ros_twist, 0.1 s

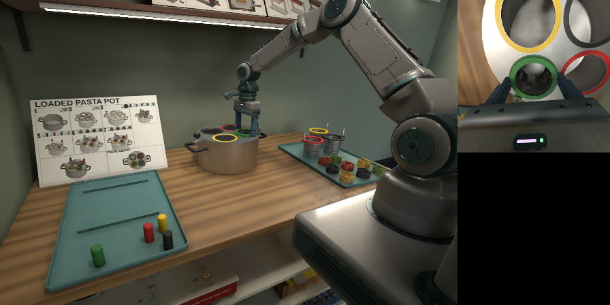R 653 59 1026, 0 0 -100, 99 14 0, 86. Base. Camera -141 531 1308, 83 -42 -38, -44 -90 2

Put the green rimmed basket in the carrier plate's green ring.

twist: {linear: {x: -0.002, y: -0.002, z: 0.003}, angular: {x: -0.01, y: -0.02, z: 0.00}}
gripper: {position: 0.100}
cmd_vel: {linear: {x: 0.000, y: 0.000}, angular: {z: 0.00}}
